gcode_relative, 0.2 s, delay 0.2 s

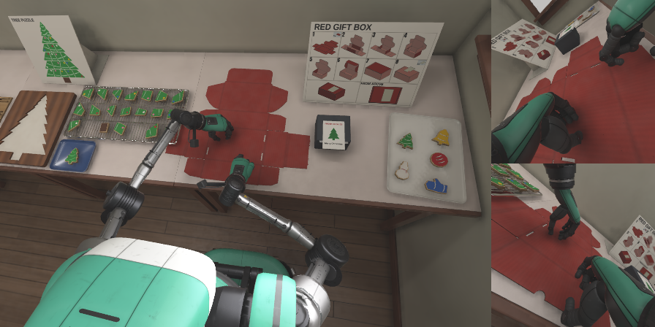R 475 -34 828, 13 0 -99, 99 -3 13, 24, tips 17 20 106, 16 75 108, 6 44 74, -10 40 67, -21 39 60. L 624 63 817, 0 0 -100, -39 92 0, 21, tips 15 -28 124, 21 -64 125, 4 -66 125, -12 -67 122, -28 -69 109. Base. Camera 149 -210 1764, 36 16 -92, 13 -98 -12

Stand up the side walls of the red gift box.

T1 G91 G1 X1.7 Y-0.1 Z1.0 A0.0 B0.0 C0.0 S24.7
T2 G91 G1 X0.0 Y0.0 Z0.0 A0.0 B0.0 C0.0 S19.5
T2 M100 (thumb) 0.0 1.4 0.3
